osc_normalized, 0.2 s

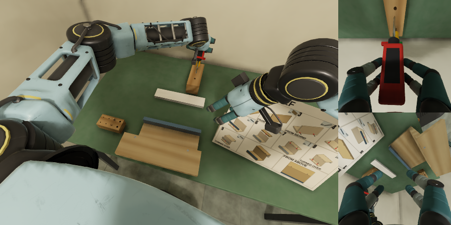R 404 8 322, 20 37 -91, -88 47 0, 48, tips 18 -32 131, 19 32 131, -19 32 131, -19 -32 131. L 742 186 272, 75 10 -65, -14 99 -1, 34, tips 18 22 128, 19 -29 131, -19 -28 131, -19 23 130. Base. Head 27 56. Camera 119 32 670, 49 25 -83, 45 -89 0

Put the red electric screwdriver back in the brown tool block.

[0.000, 0.000, 0.000, 0.000, 0.000, 0.000, 0.13, 0.000, 0.000, 0.000, 0.000, 0.000, 0.000, 0.000, 0.000, 0.000, 0.000, 0.000, 0.000, -0.003, 0.006, -0.071, 0.000, 0.000, 0.000, 0.66, 0.000, 0.000, 0.000, 0.000, 0.000, 0.000, 0.000, 0.000, 0.000, 0.000, 0.000, 0.000, 0.000, 0.000, 0.000, 0.000, 0.000]
